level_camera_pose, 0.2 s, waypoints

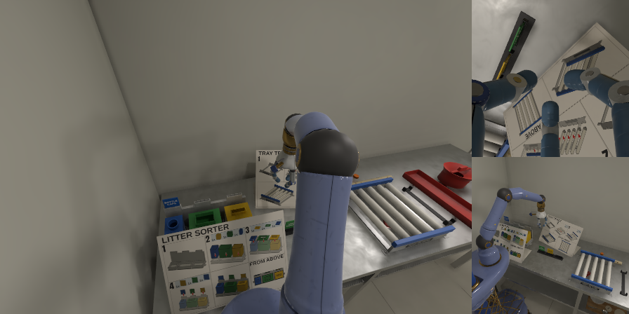R 195 557 564, 0 100 -1, -23 1 97, 30, tips 0 -23 146, 20 12 147, -20 11 146. Base. Camera 828, 0 61 79, 100 0 0
R549639391500600499477501597030t500500500i500500500m500500500 B500500500

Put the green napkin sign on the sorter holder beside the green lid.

R556643391500600500476500597030
